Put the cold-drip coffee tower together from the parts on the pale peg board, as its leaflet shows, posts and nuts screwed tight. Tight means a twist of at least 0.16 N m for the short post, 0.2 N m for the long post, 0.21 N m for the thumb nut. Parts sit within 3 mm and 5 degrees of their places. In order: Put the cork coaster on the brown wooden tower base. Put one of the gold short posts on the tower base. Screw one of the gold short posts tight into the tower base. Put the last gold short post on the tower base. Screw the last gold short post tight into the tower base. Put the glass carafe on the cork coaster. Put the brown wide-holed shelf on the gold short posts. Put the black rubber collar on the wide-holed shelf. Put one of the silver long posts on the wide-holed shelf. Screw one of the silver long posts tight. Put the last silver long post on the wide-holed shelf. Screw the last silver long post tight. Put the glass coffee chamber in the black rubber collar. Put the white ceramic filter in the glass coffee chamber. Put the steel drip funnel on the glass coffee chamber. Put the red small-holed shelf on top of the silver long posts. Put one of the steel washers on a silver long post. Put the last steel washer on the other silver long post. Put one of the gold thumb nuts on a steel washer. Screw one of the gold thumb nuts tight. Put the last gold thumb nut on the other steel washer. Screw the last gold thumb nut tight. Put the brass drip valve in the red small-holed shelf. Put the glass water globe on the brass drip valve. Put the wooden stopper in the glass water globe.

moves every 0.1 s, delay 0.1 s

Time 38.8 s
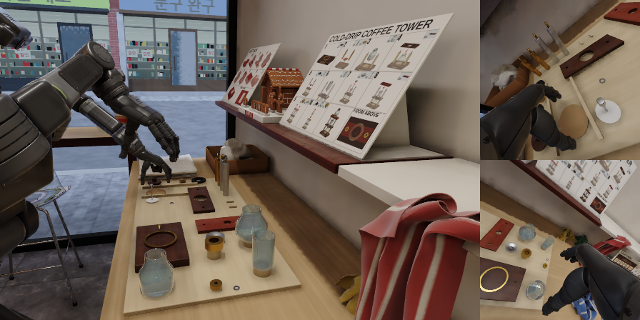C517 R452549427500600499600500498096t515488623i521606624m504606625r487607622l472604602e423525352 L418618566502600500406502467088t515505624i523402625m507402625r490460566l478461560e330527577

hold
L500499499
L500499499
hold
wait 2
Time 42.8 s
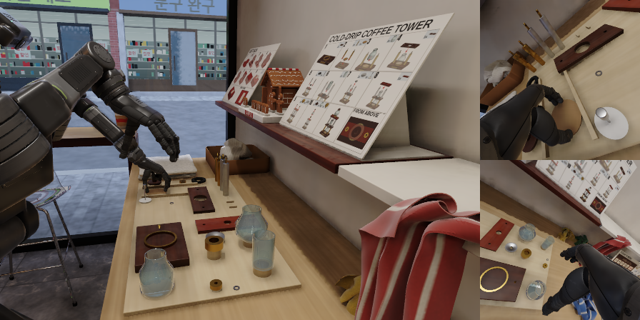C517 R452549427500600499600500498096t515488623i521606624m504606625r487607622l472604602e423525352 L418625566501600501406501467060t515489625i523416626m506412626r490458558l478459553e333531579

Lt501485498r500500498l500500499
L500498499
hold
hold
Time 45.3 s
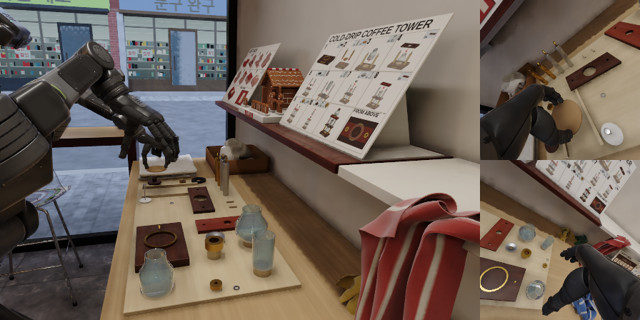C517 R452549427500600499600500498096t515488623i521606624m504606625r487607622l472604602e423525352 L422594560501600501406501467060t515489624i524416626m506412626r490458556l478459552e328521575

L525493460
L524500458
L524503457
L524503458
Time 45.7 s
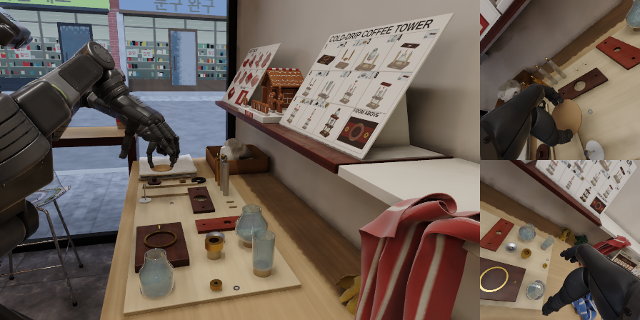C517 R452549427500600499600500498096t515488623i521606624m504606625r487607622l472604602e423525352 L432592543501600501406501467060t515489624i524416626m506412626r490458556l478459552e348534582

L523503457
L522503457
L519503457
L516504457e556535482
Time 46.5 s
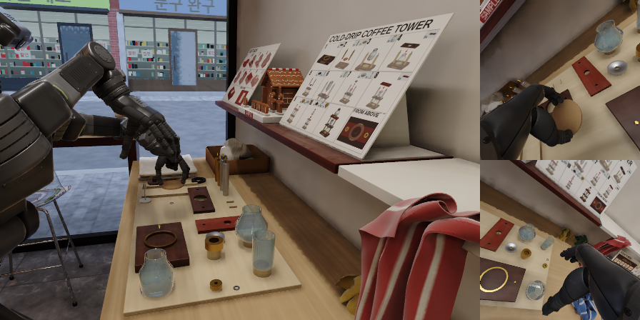C517 R452549427500600499600500498096t515488623i521606624m504606625r487607622l472604602e423525352 L447596507501600501405502468060t515489624i524416626m506412626r490458556l478459552e396566568

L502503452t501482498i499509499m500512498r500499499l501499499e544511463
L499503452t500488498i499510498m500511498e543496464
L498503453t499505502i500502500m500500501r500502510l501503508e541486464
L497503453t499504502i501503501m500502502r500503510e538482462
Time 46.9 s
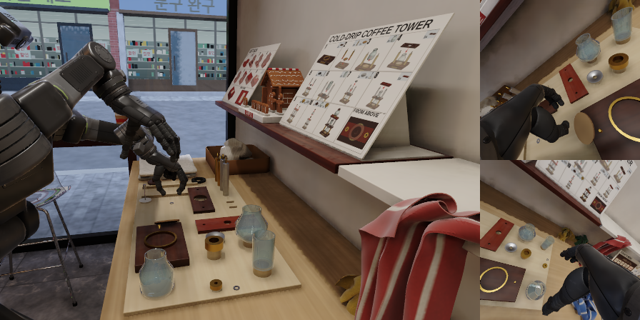C517 R452549427500600499600500498096t515488623i521606624m504606625r487607622l472604602e423525352 L448598486502600501405502468027t516469622i523427624m506427623r490457556l478458551e415566552

L498503453500500499500t499503502i501503501m500502502l500502507e535478459
L498505453t500497500i500505500m500505500e533475456
L498510459t500496500i500506500m500506500e525480460
L498515466500500500500t500496500i500506500m500506500e518485465
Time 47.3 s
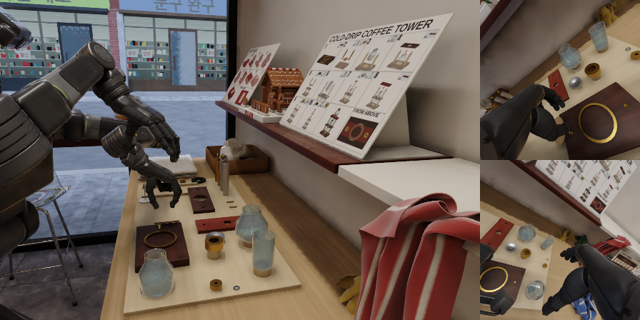C517 R452550426500600499600500498096t515488623i521606624m504606625r487607622l472604602e423525352 L448600467503600502405503468028t515473624i524430626m506429625r490460566l479461559e428557534

L498520478t500496500i500506500m500505500e511489476
L499523489500500500500t500496500i500506500m500506500e506494487
L500522498t500496500i500506500m500506500e501502496
L500518500t500496500i500506500m500506500e499507499
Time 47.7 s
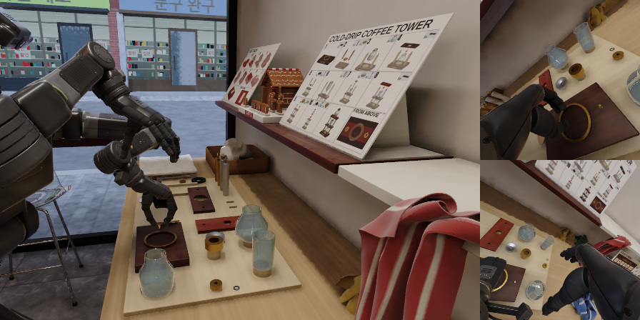C517 R452549426500600499600500498096t515488623i521606624m504606625r487607622l472604602e423525352 L448609458503600503406503467016t515468624i524438626m506436626r490460566l479461559e431555527

L499511500t500496500i500506500m500506500e499506500
L498504500t500496500i500506500m500506500
L498501500t499496500i500507500m500506500
Lt499496500m500506499
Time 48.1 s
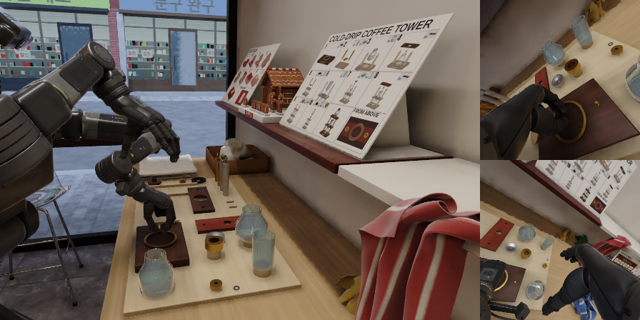C517 R452549426500600499600500498096t515488623i521606624m504606625r487607622l472604602e423525352 L448614458503600502406503467004t516464624i524446626m506444626r490460566l479461559e431556527

Lt500495500
Lt500495500
Lt501495498i499503498m500503499
Lt501490496i498506498m499506498r500500498l500499498
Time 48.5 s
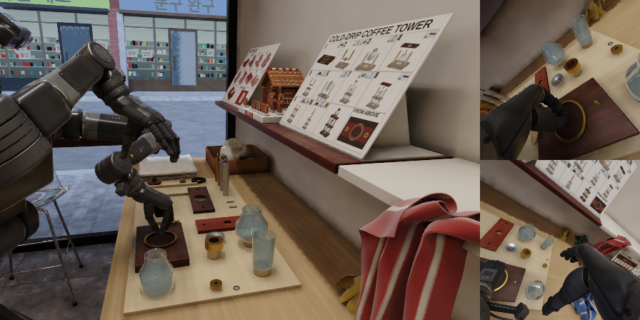C517 R452549426500600499600500498096t515488623i521606624m504606625r487607622l472604602e423525352 L448614458502600502406503467000t515459625i524449626m506449625r490460566l479461559e431556527

L499499501t502484493i498508496m499509496r500500497l501500497
L498499501t502484494r500500497l501499497
Lr500500497l501499498
Lr500500497l501500498
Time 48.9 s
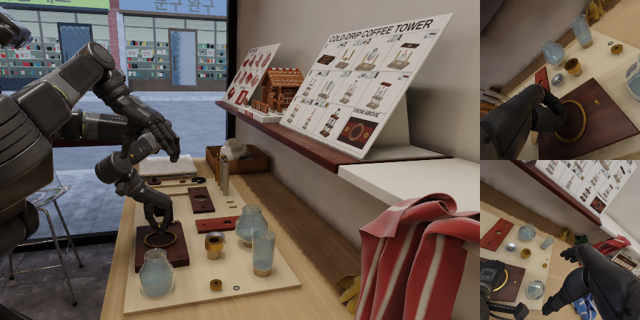C517 R452549426500600499600500498096t515488623i521606624m504606625r487607622l472604602e423525352 L447614459502600502406503467000t515457623i524451625m506451625r490460563l479460556e431557527

Lr500500497l500500498
Lr500500497l500500498
L499498507498500499500t501491496i499502499m500502498r500500499
L498496518495501498500t500513502i501484503m501482503r500500502l500500502
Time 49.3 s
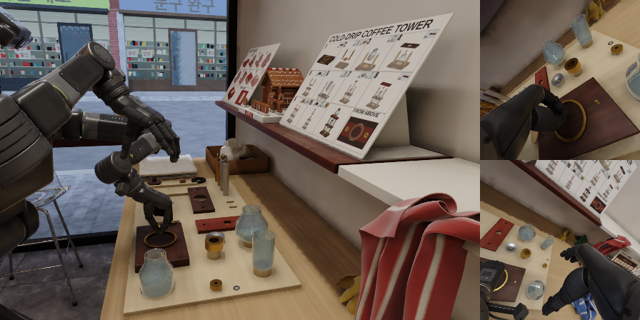C517 R452549426500600499600500498096t515488623i521606624m504606625r487607622l472604602e423525352 L447614459503600502405503468000t515457624i524451625m506451625r490460559l479460554e430557529

L497494532490501497500t499539503i502463503m502460503r500499505l500501504
L496492544486502497500t499547501i500456500m501460501l500501503
L496490552483503496500i499470498m499474498r500499503l500500502e442491580
L496489556481503495500i498485497m498486497r500500502l500500502e424488580
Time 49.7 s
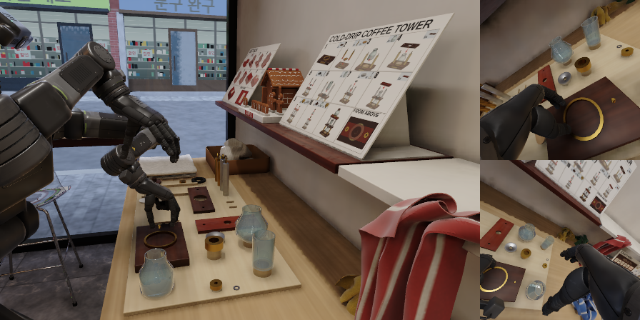C517 R452549426500600499600500498096t515488623i521606624m504606625r487607622l472604602e423525352 L447612473506599486405502469069t515495626i526410627m508412627r490459564l479461557e415555556

L495493552482502495500e417490567
L494500545485502496500e421493548
L495507531489502497500l500500501e443495527
L498513516r500500501
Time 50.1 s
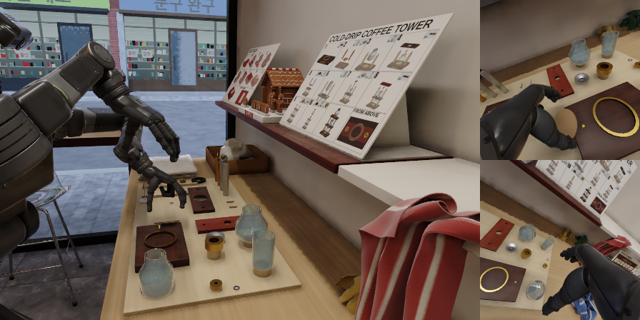C517 R452549427500600499600500498096t515488623i521606624m504606625r487607622l472604602e423525352 L445610493512592462404501472087t515504624i524402625m506402625r490459565l478461559e384551577

L499513505498500499500
L500508500
L499503500
hold
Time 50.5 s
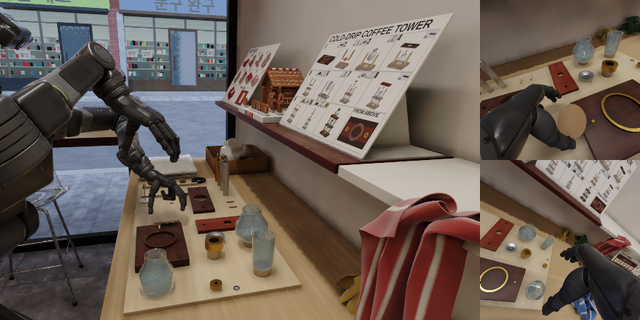C517 R452549426500600499600500498096t515488623i521606624m504606625r487607622l472604602e423525352 L445615495513590459404501473088t515504624i524402625m506402625r490459566l478461560e381552578

hold
hold
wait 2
L500499498
hold
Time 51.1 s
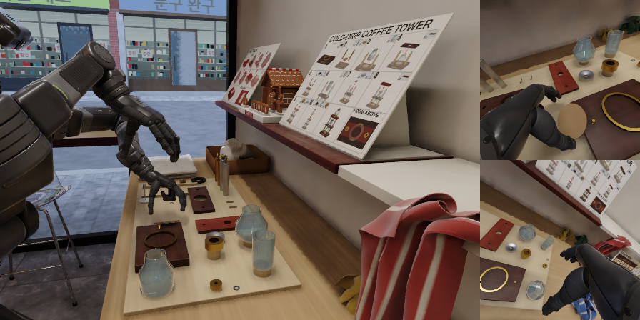C517 R452549427500600499600500498096t515488623i521606624m504606625r487607622l472604602e423525352 L445615495513590459404501473088t515504624i524402625m506402625r490459566l478461560e382552578

hold
hold
L500506495
L501512492499500501500
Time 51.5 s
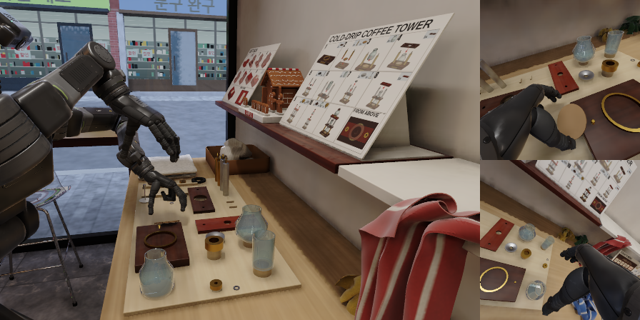C517 R452549427500600499600500498096t515488623i521606624m504606625r487607622l472604602e423525352 L445616495513590459404501473088t515504624i524402625m506402625r490459566l478461560e383553577

L501514492
L500512494
L500507496
L500503498
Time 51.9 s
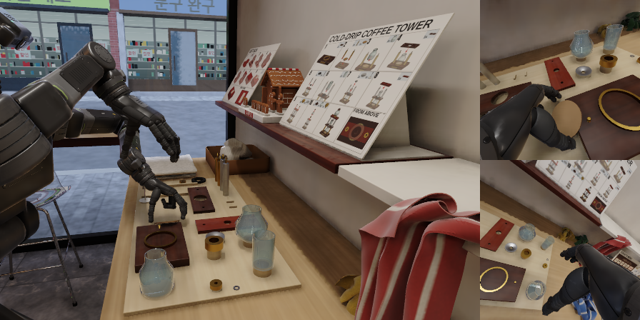C517 R452549427500600499600500498096t515488623i521606624m504606625r487607622l472604602e423525352 L445621492512590458404500473088t515504624i524402625m506402625r490459566l478461560e386556576

hold
hold
Lt500497500i500503500m500503500
Lt500494500i500506500m500505500
Lm500506500
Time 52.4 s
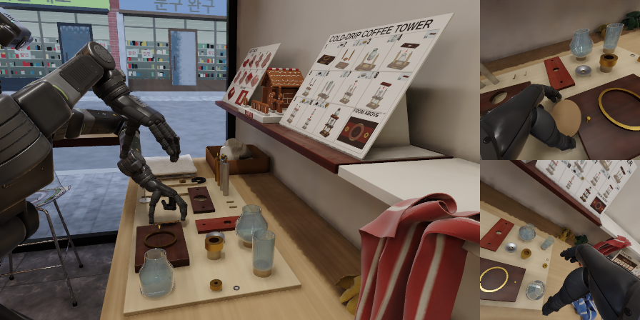C517 R452549427500600499600500498096t515488623i521606624m504606625r487607622l472604602e423525352 L445622492512590458404500473081t515501624i524405625m506405625r490459566l478461560e386556576

Lt500495500i500505500m500505500
Lt500495500i500506500m500505500
Lt500499500m500501500
Lt500493500i499503500m500502500r500500499l501500499
Lt501491501m500503500r500500497l501500498
Lt501490501i499504501m500505500l501500497
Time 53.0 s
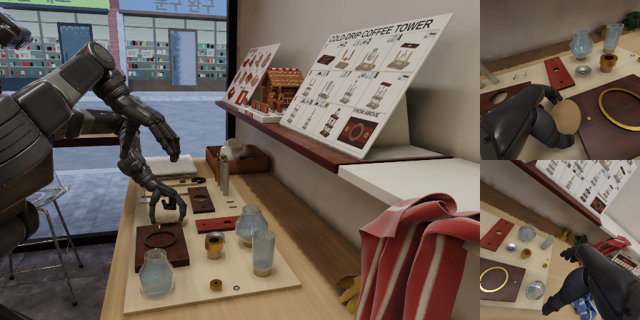C517 R452549427500600499600500498096t515488623i521606624m504606625r487607622l472604602e423525352 L445622492512590458404500473073t515497624i524409625m506409625r491459565l479461559e386556576

Lr499500497
L500499499i500505500l500499498
hold
Lr500499499
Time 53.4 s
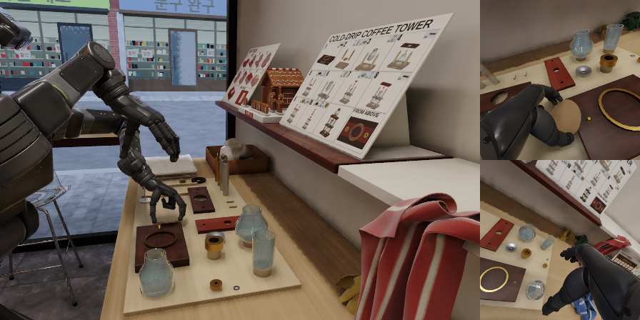C517 R452549427500600499600500498096t515488623i521606624m504606625r487607622l472604602e423525352 L446621492512590458404500473065t515493625i524413625m506412625r490459562l479460556e386556576

L499500498t500493499i500504500m500504500r500499499l500500499
L499500499t500492500m500504500r500499498
L499500499t500491499i500505500m500506499l500500499
Lt501490499i500505500r500500498l500499498
L499499499t501489499m500507499r500500498
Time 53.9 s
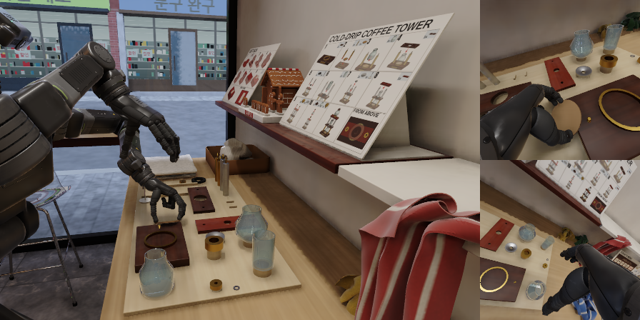C517 R452549427500600499600500498096t515488623i521606624m504606625r487607622l472604602e423525352 L445621492512590458404500473061t515490624i524416625m506413625r490458560l478460554e386556576

Lt501487499i500505500m500508499
Lt501486499i499506500r500499498l501500499
L499498499t501485499m500509499l501500499
hold
Lt501484499i499507500r500499498l500499499
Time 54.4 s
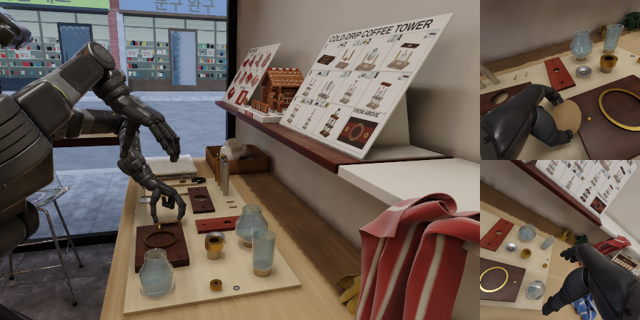C517 R452549427500600499600500498096t515488623i521606624m504606625r487607622l472604602e423525352 L445621492512590458404500473060t515490625i524416625m506413625r490458558l479459552e386556576

hold
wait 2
L499498500
L499497500
L499495500
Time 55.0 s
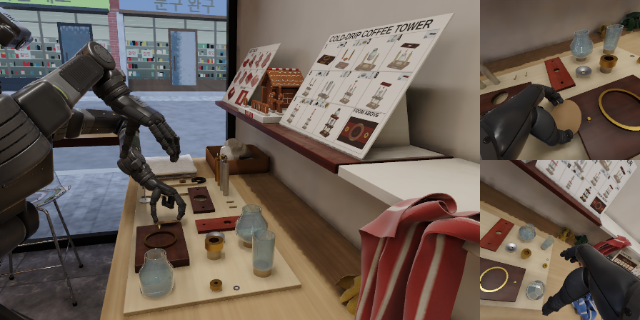C517 R452549427500600499600500498096t515488623i521606624m504606625r487607622l472604602e423525352 L445620493512590458404500473060t515490625i524416626m506413625r490457556l478458552e385556576

L498493502
L498492503
L498492503
L499492502
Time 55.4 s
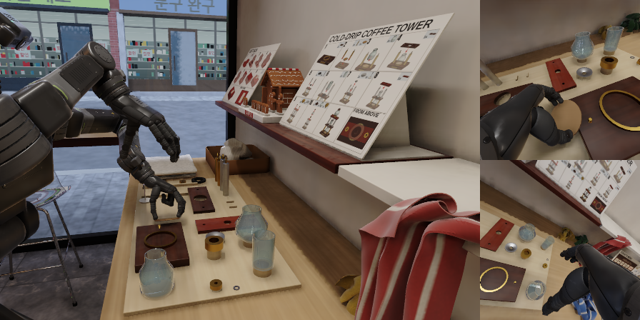C517 R452549427500600499600500498096t515488623i521606624m504606625r487607622l472604602e423525352 L445618494512590458404500473060t515490625i524416626m506413625r490457556l478458552e383554577

L499494501
L499496501
hold
hold
